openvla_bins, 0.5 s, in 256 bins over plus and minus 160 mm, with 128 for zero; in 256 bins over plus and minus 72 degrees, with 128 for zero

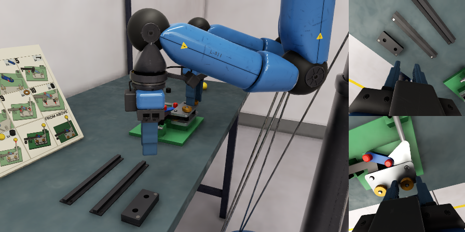R 66 -55 914, -3 93 38, 49 -32 81, 42. L -52 58 561, -3 93 37, -17 -37 91, 32. Base. Camera 379, 3 -93 -37

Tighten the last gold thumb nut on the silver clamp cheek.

128 128 128 130 73 106 115 128 128 128 128 128 128 87 128 128 128
